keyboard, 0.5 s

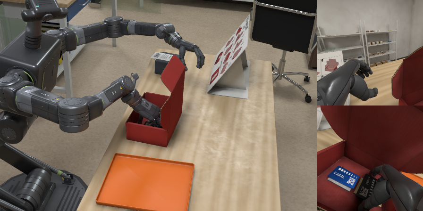R 12 985 1433, 8 98 19, 96 -3 -28, 94, tips 15 -7 124, 22 101 125, 5 101 126, -12 63 116, -22 49 101. L 176 830 1660, 17 74 -65, -89 39 22, 42, tips 15 -18 125, 21 -75 126, 4 -75 125, -13 -76 121, -27 -78 109. Base. Camera 1017, 2 53 85, 100 -4 0

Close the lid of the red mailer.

R> r5 z2 thumb 0 8 0 index -2 -4 0 middle 0 -2 0 ring 2 2 -1 little -2 12 -4 L> x1
